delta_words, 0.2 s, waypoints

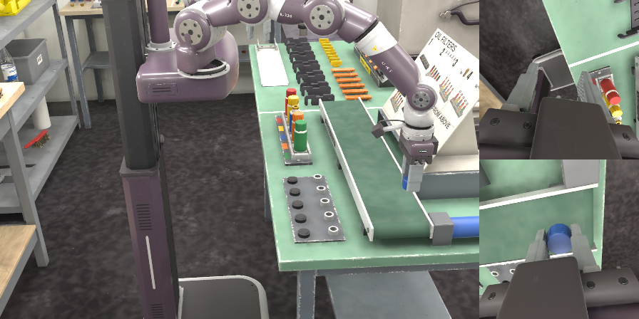R 379 686 1132, -1 100 0, 3 0 -100, 33. L 48 572 1999, 0 100 0, 86 0 -51, 57. Base. Camera 1683, -2 47 88, 100 4 0

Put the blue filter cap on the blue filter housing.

R up 4 tipaway 0 close 10 L right 0 B500500500
